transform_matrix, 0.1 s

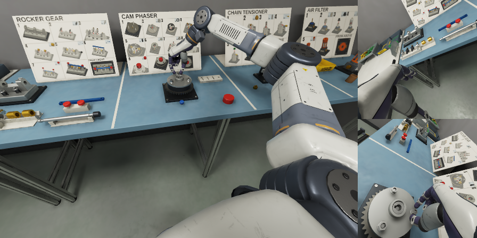R 640 -341 84, 0 0 -100, 60 80 0, 7, tips 15 31 124, 15 63 125, 7 44 74, -10 40 66, -22 39 60. L 399 400 165, 0 0 -100, -100 0 0, 96, tips 15 12 123, 21 -106 124, 4 -106 125, -13 -107 122, -28 -104 102. Base. Head -31 46. Camera 119 -41 384, 60 -35 -72, -51 -86 0
right matrix: -0.802 0.597 0.003 0.640 0.597 0.802 -0.002 -0.341 -0.004 0.000 -1.000 0.084; gripper: 0.007; thumb: 0.015 0.031 0.124; index: 0.015 0.063 0.125; middle: 0.007 0.044 0.074; ring: -0.010 0.040 0.066; little: -0.022 0.039 0.060
left matrix: 0.001 -1.000 0.000 0.399 -1.000 -0.001 0.000 0.400 0.000 0.000 -1.000 0.165; gripper: 0.096; thumb: 0.015 0.012 0.123; index: 0.021 -0.106 0.124; middle: 0.004 -0.106 0.125; ring: -0.013 -0.107 0.122; little: -0.028 -0.104 0.102
base: 0.000 0.000 0.000
head: -0.533 0.801

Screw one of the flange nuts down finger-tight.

right matrix: -0.801 0.599 0.002 0.641 0.599 0.801 -0.003 -0.341 -0.003 -0.001 -1.000 0.084; gripper: 0.001; thumb: 0.015 0.036 0.124; index: 0.015 0.058 0.125; middle: 0.006 0.044 0.073; ring: -0.010 0.040 0.065; little: -0.021 0.039 0.060
left matrix: 0.001 -1.000 -0.001 0.400 -1.000 -0.001 -0.001 0.400 0.001 0.001 -1.000 0.164
